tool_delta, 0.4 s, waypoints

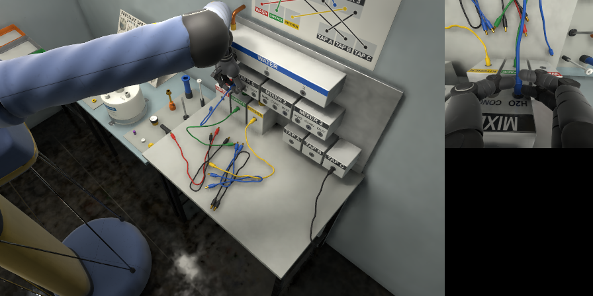R -20 940 1018, 8 99 8, -71 0 71, 7, tips 0 -17 159, 15 9 161, -15 14 159. Base. Camera 1961, -5 80 60, 100 6 0

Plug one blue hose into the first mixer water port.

R492501501500500500493t500508496i500492496m500496499 B499501500
